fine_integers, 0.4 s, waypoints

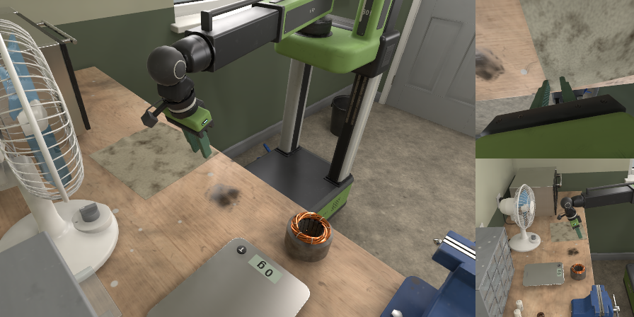R 744 185 28, -32 -5 -95, 13 -99 0, 26. Camera 1135 706 498, -56 -56 -61, -72 69 3
74383,18539,2754,30653,2053,-5135,2567

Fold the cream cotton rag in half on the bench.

71721,18958,2619,30734,1908,-4909,2567
